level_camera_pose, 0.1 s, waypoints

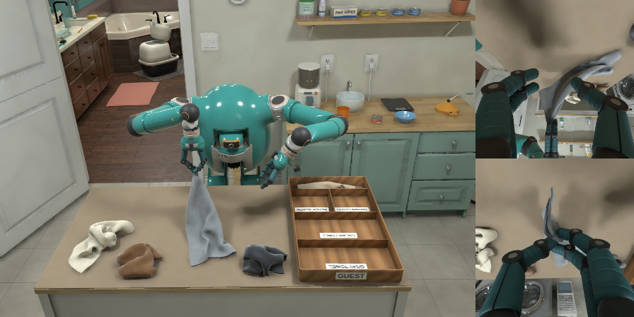R -194 848 1455, 0 100 -1, 100 0 -1, 0, tips 0 -4 142, 12 10 146, -12 1 143. L 74 896 1432, -57 82 5, -10 -1 -99, 47, tips 0 33 145, 12 -31 146, -12 -32 146. Base. Camera 1878, -2 48 87, 100 3 0
R451712614500600499600500499000t500500500i500500500m500500500 L519724608443582505490499401047t500500500i500500500m500500500 B500500500

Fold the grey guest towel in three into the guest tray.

R451706614499600500600501499000t500516491i500483492m500492496 L519718608443582506490500400047m500501500
